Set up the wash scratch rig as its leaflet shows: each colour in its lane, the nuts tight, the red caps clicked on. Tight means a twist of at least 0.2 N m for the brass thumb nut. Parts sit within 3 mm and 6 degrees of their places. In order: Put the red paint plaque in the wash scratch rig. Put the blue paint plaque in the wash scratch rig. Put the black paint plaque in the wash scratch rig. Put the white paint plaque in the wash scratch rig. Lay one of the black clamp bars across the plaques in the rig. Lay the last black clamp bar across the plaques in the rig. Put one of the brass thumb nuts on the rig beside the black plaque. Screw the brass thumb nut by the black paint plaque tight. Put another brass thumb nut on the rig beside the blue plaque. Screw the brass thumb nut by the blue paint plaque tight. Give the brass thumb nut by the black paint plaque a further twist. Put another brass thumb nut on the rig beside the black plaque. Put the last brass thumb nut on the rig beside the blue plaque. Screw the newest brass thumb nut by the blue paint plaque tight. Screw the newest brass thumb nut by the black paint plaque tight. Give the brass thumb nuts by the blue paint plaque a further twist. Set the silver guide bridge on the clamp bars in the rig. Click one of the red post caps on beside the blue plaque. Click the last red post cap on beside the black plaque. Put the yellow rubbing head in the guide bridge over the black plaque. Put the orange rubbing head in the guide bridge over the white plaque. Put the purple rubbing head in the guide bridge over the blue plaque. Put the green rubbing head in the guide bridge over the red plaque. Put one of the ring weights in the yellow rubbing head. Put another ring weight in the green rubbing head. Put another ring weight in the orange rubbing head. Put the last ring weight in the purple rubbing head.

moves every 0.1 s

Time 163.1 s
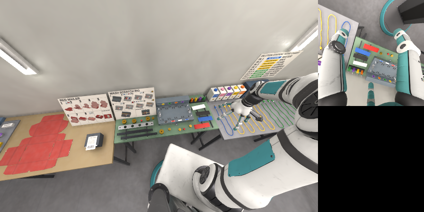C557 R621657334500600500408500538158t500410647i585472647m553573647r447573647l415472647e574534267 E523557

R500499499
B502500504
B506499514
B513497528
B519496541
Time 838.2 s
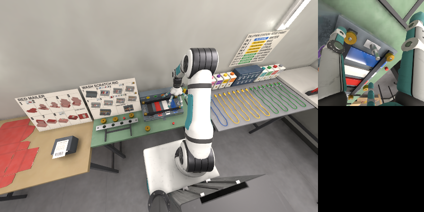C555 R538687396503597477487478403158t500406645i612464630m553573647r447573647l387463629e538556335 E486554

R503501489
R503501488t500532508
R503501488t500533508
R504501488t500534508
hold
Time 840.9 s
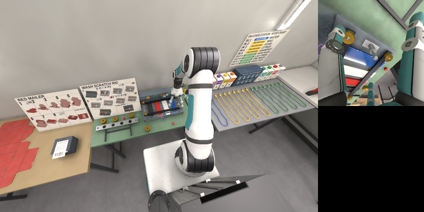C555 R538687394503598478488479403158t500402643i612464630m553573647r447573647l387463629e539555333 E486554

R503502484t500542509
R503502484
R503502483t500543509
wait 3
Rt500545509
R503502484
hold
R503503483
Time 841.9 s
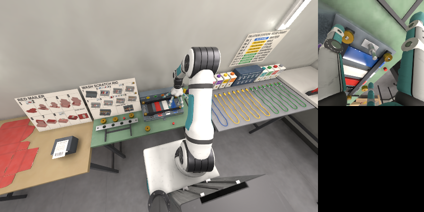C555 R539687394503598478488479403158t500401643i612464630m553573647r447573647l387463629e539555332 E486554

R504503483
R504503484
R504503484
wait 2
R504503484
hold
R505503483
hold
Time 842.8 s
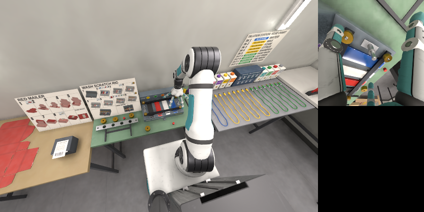C555 R539687394503598479489479403158t500400642i612464630m553573647r447573647l387463629e539555332 E486554

hold
hold
Rt500545510
hold
hold
R505503483
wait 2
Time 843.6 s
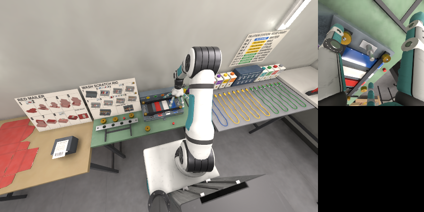C555 R541687393503598479487479403158t500401642i612464630m553573647r447573647l387463629e539554332 E486554

hold
R497503488
Rt500494500
R500500501t500474497
Rt500471495
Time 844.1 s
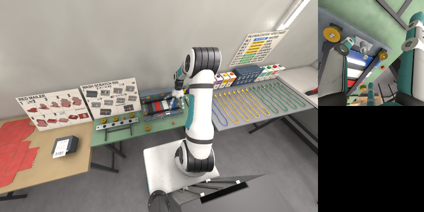C555 R541688391503597475485476404155t500423651i612464630m553573647r447573647l387463629e539555334 E486554

Rt500481495
hold
Rt500494497
Rt500494497
Rt500493497
Rt500491497
Rt500490496
R501498501t500490496
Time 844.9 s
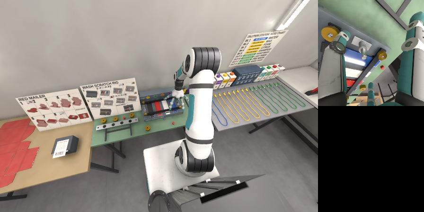C555 R540688391503597474485475404158t500414648i612464630m553573647r447573647l387463629e539555335 E486554

R501494498t500490496
R501487496t500490496
R497477497t500492496
R490471498
R476478494501497501500t500498499
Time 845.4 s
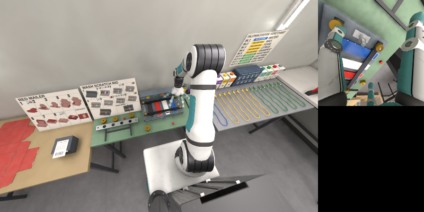C555 R537679389503597475485476404158t500403643i612464630m553573647r447573647l387463629e538551330 E486554

R464491489501495502500t500504502
R457498487500495503500t500506503
R455500489500495503500t500506503
R455501490501495503500
R455500491501495503500
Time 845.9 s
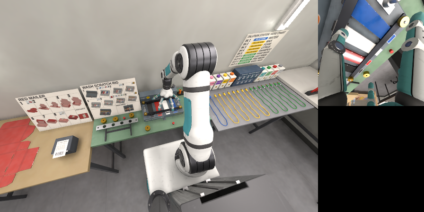C555 R514678383501597476496476403158t500410647i612464630m553573647r447573647l387463629e530548325 E486554

R454499491501495503500
R454499491501495503500
R454499492500495504500
R454500493500495504500
R455500491501496503500
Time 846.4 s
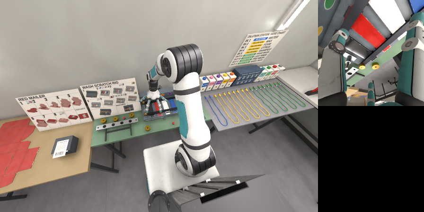C555 R490678379499597477506477403158t500410647i612464630m553573647r447573647l387463629e520549324 E486554

R457500489501496503500
R457498489501495503500
R458499490501495503500
R467505493500497503500
R479513495500498502500
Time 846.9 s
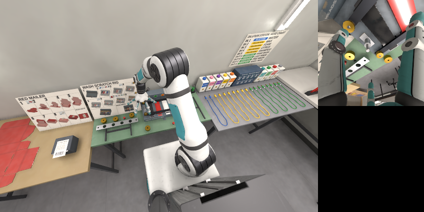C555 R467680374497598478515479403158t500410647i612464630m553573647r447573647l387463629e510551322 E486554

R490514498
R496512499
R499506499
hold
R501499499
hold
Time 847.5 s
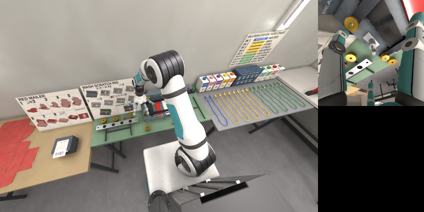C555 R464685374496598478515479403158t500410647i612464630m553573647r447573647l387463629e507554324 E486554

hold
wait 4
R501502499
R501504499
R502504500
R503502500
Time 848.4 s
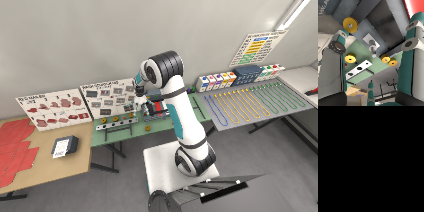C555 R464687374496598478515479403158t500410647i612464630m553573647r447573647l387463629e507555325 E486554

R504501500
R505500500
R507500502
R508499503
R510500503
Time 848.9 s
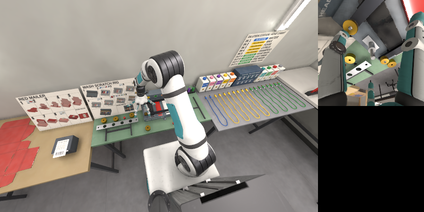C555 R466687375496598478518479404158t500413648i612464630m553573647r447573647l387463629e508555326 E486554

R512500504t500497499
R514500505t500496498
R514500506t500493497
R515500506t500491497
R515500506t500489496
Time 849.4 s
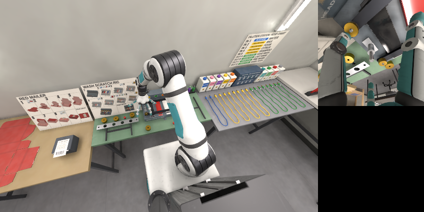C555 R469687376495597478523480405158t500417649i612464630m553573647r447573647l387463629e510555327 E486554

R515501506t500488495
R515501506t500486494
Rt500485494
Rt500484493
Rt500483493
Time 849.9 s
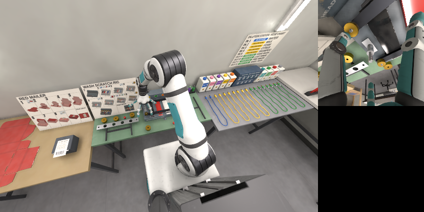C555 R470687376495597478527480406158t500416648i612464630m553573647r447573647l387463629e511555327 E486554

Rt500482492
Rt500481492
Rt500480491
R514501508t500479491
R515501509t500479490
Rt500478490
Rt500478489
Rt500477489
R514501510t500476488
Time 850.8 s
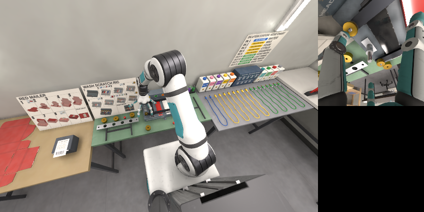C555 R470687376495597477528479406158t500414648i612464630m553573647r447573647l387463629e511555328 E486554

hold
hold
R512501508
R509501507t500476487
R505500505
R502500504t500477488
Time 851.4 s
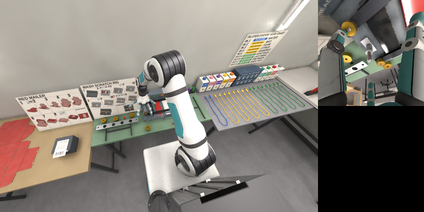C555 R469687375495597477526479406158t500409646i612464630m553573647r447573647l387463629e510555327 E486554

R500499504t500479489
R498499503t500481490
R497499502
R496498502
R496495499t500497498
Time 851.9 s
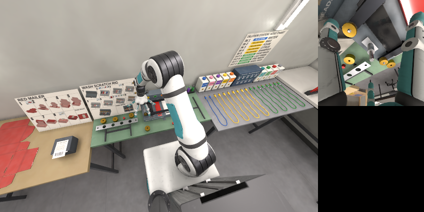C555 R466687375496597478518479404158t500392637i612464630m553573647r447573647l387463629e507555326 E486554

R495492497t500514508
R499486497t500518510
R502482498t500515508
R502481497501502500500
R500481494502504499500t500503501
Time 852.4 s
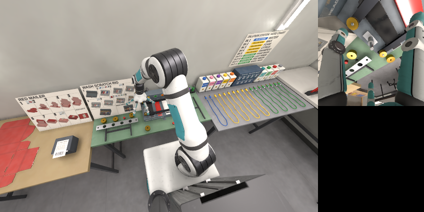C555 R465680374496598479514480403158t500409646i612464630m553573647r447573647l387463629e509552322 E486554

R495477490503506498500
R491474488503507498500
R494482491502505499500
hold
hold
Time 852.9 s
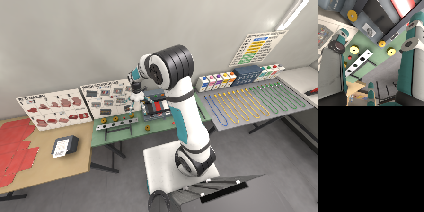C555 R462671370497599484505484401158t500410647i612464630m553573647r447573647l387463629e511546315 E486554

hold
hold
hold
R499498497501507499500t500504500i501500499m498497500r502497500
R497497496502515498500t500507500m496494500r504495500
R496497495502518498500t500510500m494492500r506492500
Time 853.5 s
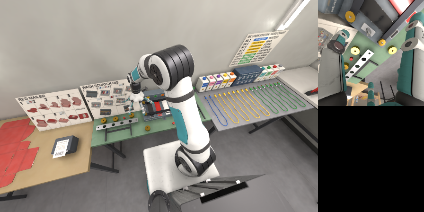C555 R461671369496599485494485401156t500414647i611464631m550570647r449570647l387463629e511546314 E486554

R495497495502518498500t500511500m494492500r506492500
R494498495502517498500t500509500m494492500r506491500
R494498495501517499500t500507500i502499498m494491500r506492500
R494499495501518499500t500505500m494491500r506492500
R494499494502518498500t500505500m494491500r506492500
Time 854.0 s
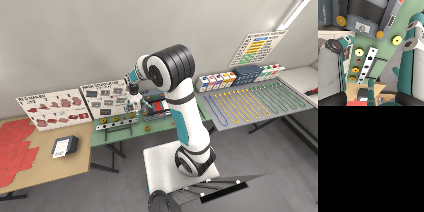C555 R457670367495599489461488409126t500427647i612464630m541557647r458557647l387463629e510544311 E486554

R494499494502517498500t500506500m493491500r506492500
R494498495502517499500t500507500m493491500r506491500
R493499495502517499500t500508500m493491500r506491500
R492499494502517498500t500508500m493491500r507491500
R492499494502517498500t500508500m493491500r507491500
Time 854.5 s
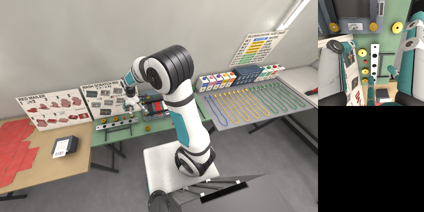C555 R453670365496600495433493426099t500438647i612464630m532544647r467545647l387463629e509544308 E486554

R492498494501518498500t500508500m493490500r507491500
R493498495501518498500t500508500m493490500r507490500
R493499496502517498500t500509500m493490500r507490500
R493499495502517499500t500510500m497495500r504495500
R493499495502518499500t500511500m497496500r504495500
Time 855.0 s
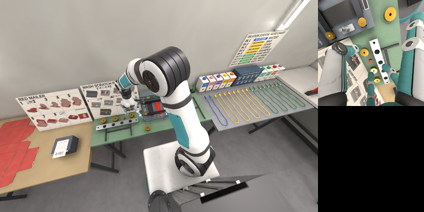C555 R449670362499600498414498449071t500449647i612464630m523531647r476533647l387463629e506544307 E486554

R492500495502518499500t500512500
R492501495501517499500t500503499m499498499r502498499
R492501495500517499500t500509497i499500501m494492497r506492497l502501502
R492500494500518500500t500502500i500500499m500499500r500499500l500501500
R493501494500518500500t500503501m501501501
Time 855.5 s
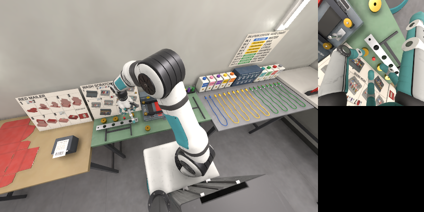C555 R444671360501600500401501484050t500464645i612464630m518525645r482526646l388464630e503545306 E486554

R493502495500517500500t500499501m501502501r499501501l499500499
R492503496500517500500t500502500m501502500r499502500
R491503496500518501500i502499498
R491503495500518501500i502499498m501501500
R492503495500517500500
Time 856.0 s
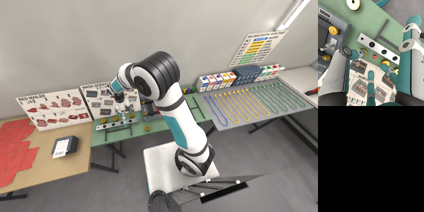C555 R439673357500600500402500518054t500465646i608465633m520528646r479529646l387464629e500547306 E486554

R492503495500517500500
R492502496500518500500i504499496
R493502496500518500500
R493502496501517501500
R492502496501517501500
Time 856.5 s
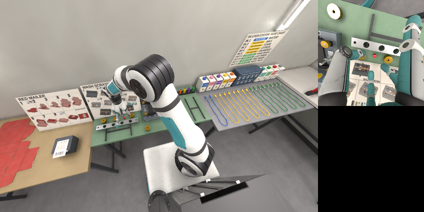C555 R434675355500600500413500549054t500465646i608465633m521528646r479529646l387464629e497549306 E486554

R491502496500518500500i506498494
R490502496500518500500
R491502496500517500500
R492502495500517501500i504499496
R492503495500518501500
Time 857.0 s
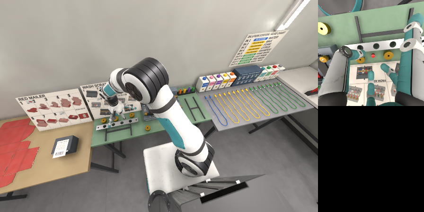C555 R428676353501600500434500575054t500465646i610464632m521528646r479529646l387464629e494551306 E486554

R493504495500518500500i504499496
R494504496500518500500
R495504496500517501500
R495506496500517501500
R494517496500514500500
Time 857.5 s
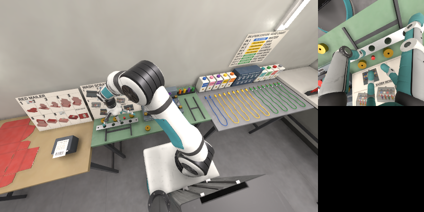C555 R424679351500600500463500593054t500465646i611464631m521528646r479529646l387464629e491553307 E486554

R492527496500511500500
R494530497500507500500
R498526498501504500500
R501520499501503501500
R502513499500502501500
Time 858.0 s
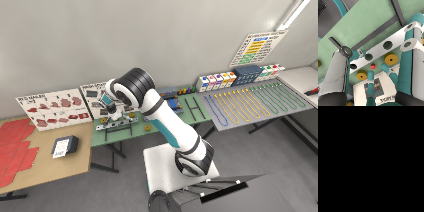C555 R422693350501600500475500597054t500465646i611464631m521528646r479529646l387464629e484561309 E486554

R502505500
R501501500
hold
hold
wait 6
R501501500
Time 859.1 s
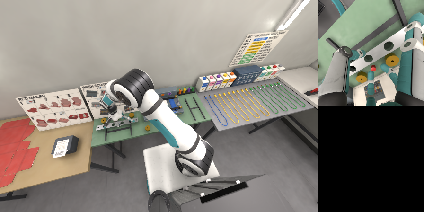C555 R422696350500600500476500597054t500465646i611464631m521528646r479529646l387464629e483562310 E486554

R501503501
R502505501
R502505501
R502505500
R501504500
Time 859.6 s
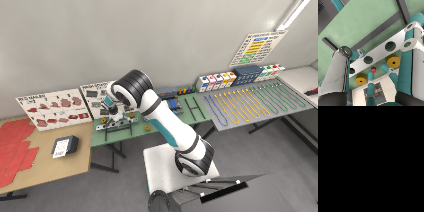C555 R422699351500600500476500597054t500465646i611464631m521528646r479529646l387464629e482564311 E486554

R501504500
R501504500
R502505500
R501504500
R501504499
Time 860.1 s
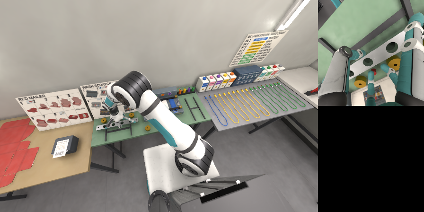C555 R422702352500600500476500597054t500465646i611464631m521528646r479529646l387464629e481565312 E486554

R500504499
R500505500
R500504500
R501503499
R502501499
